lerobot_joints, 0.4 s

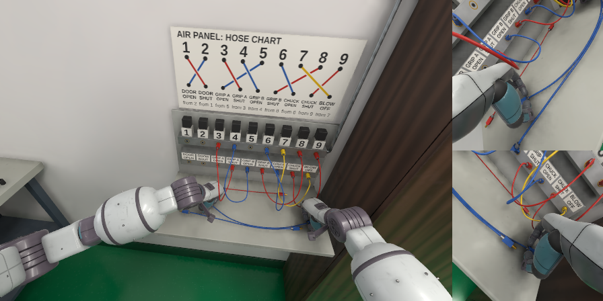R joints 70 41 -68 82 54 -44 2, 838 -196 0, 16 -9 -98, 79 61 8, 5, tips 24 40 133, 27 77 135, 9 54 93. L joints 43 33 -40 106 14 -76 33, 717 175 1, 9 16 -98, -99 12 -7, 5, tips 24 -40 133, 27 -76 136, 9 -54 93. Torso joints 537. Base. Camera 276 -102 708, 70 35 -63, 48 -88 4
{"right_j1.pos": 69.7, "right_j2.pos": 41.2, "right_j3.pos": -67.7, "right_j4.pos": 82.2, "right_j5.pos": 54.5, "right_j6.pos": -43.8, "right_j7.pos": 1.8, "right_grip.pos": 4, "right_thumb_x.pos": 23.9, "right_thumb_y.pos": 40.1, "right_thumb_z.pos": 132.8, "right_index_x.pos": 26.6, "right_index_y.pos": 76.5, "right_index_z.pos": 135.1, "right_middle_x.pos": 8.7, "right_middle_y.pos": 54.3, "right_middle_z.pos": 93.2, "left_j1.pos": 42.8, "left_j2.pos": 33.3, "left_j3.pos": -39.7, "left_j4.pos": 106.0, "left_j5.pos": 13.8, "left_j6.pos": -76.1, "left_j7.pos": 33.2, "left_grip.pos": 4, "left_thumb_x.pos": 24.1, "left_thumb_y.pos": -40.1, "left_thumb_z.pos": 133.2, "left_index_x.pos": 26.5, "left_index_y.pos": -76.0, "left_index_z.pos": 135.5, "left_middle_x.pos": 8.6, "left_middle_y.pos": -54.1, "left_middle_z.pos": 93.2, "t1.pos": 537.2, "forward.pos": 0.0, "left.pos": 0.0, "turn_left.pos": 0.0}

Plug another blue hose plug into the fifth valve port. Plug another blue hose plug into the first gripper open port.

{"right_j1.pos": 69.7, "right_j2.pos": 41.2, "right_j3.pos": -67.7, "right_j4.pos": 82.1, "right_j5.pos": 54.5, "right_j6.pos": -43.7, "right_j7.pos": 1.7, "right_grip.pos": 0, "right_thumb_x.pos": 23.9, "right_thumb_y.pos": 44.1, "right_thumb_z.pos": 132.8, "right_index_x.pos": 26.6, "right_index_y.pos": 71.5, "right_index_z.pos": 135.0, "right_middle_x.pos": 8.7, "right_middle_y.pos": 54.3, "right_middle_z.pos": 93.5, "left_j1.pos": 42.8, "left_j2.pos": 33.4, "left_j3.pos": -39.7, "left_j4.pos": 106.0, "left_j5.pos": 13.8, "left_j6.pos": -76.1, "left_j7.pos": 33.3, "left_grip.pos": 0, "left_thumb_x.pos": 24.1, "left_thumb_y.pos": -45.2, "left_thumb_z.pos": 133.2, "left_index_x.pos": 26.5, "left_index_y.pos": -71.1, "left_index_z.pos": 135.5, "left_middle_x.pos": 8.6, "left_middle_y.pos": -54.2, "left_middle_z.pos": 93.3, "t1.pos": 536.8, "forward.pos": -0.1, "left.pos": -0.1, "turn_left.pos": 0.0}
